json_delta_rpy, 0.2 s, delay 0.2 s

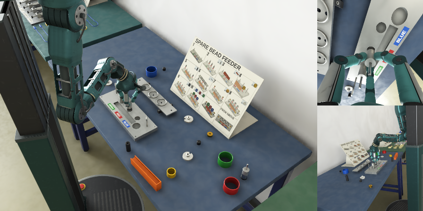R 252 173 76, 2 1 -100, -96 -26 -2, 19, tips 0 -17 152, 16 9 152, -15 9 152. Base. Camera 187 -930 1078, 13 72 -69, 98 -20 -1

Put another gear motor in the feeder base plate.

{"arm": {"position": {"x": -0.5, "y": 0.0, "z": -4.9}, "grip": 0.03}}
